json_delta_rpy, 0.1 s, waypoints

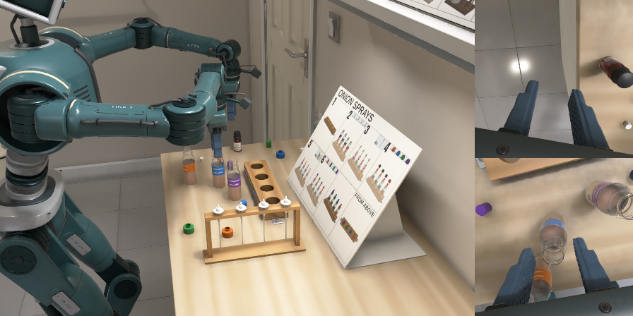R 448 -3 964, 0 -1 -100, 0 -100 1, 42. L 539 296 945, 0 0 -100, -30 -95 0, 34. Base. Camera 301 -1313 1575, 14 89 -44, 98 -17 -4

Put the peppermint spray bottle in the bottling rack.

{"right": {"position": {"x": 0.8, "y": 0.0, "z": -2.9}, "rotation": {"roll": 0.2, "pitch": -0.3, "yaw": -0.1}}, "left": {"position": {"x": 0.0, "y": 0.1, "z": 0.0}, "rotation": {"roll": -0.3, "pitch": 0.1, "yaw": 0.3}, "grip": 0.30}, "base": {"forward": 0.0, "left": 0.2, "turn_left": 0.0}}
